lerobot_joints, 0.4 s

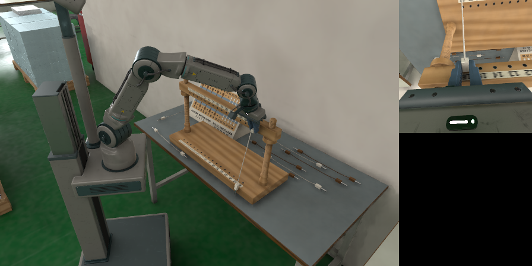R joints 36 27 29 86 0 55 -44, 638 -104 333, 28 18 -94, -54 84 0, 13. Torso joints 475. Base. Camera 285 -1073 977, 11 83 -55, 99 -13 0
{"j1.pos": 35.9, "j2.pos": 27.4, "j3.pos": 29.2, "j4.pos": 85.9, "j5.pos": 0.2, "j6.pos": 55.4, "j7.pos": -43.7, "grip.pos": 12, "t1.pos": 474.9, "forward.pos": 0.0, "left.pos": 0.0, "turn_left.pos": 0.0}

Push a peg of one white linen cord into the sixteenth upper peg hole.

{"j1.pos": 36.6, "j2.pos": 27.0, "j3.pos": 29.5, "j4.pos": 86.7, "j5.pos": 0.8, "j6.pos": 54.6, "j7.pos": -44.3, "grip.pos": 0, "t1.pos": 474.9, "forward.pos": 0.0, "left.pos": 0.0, "turn_left.pos": 0.0}
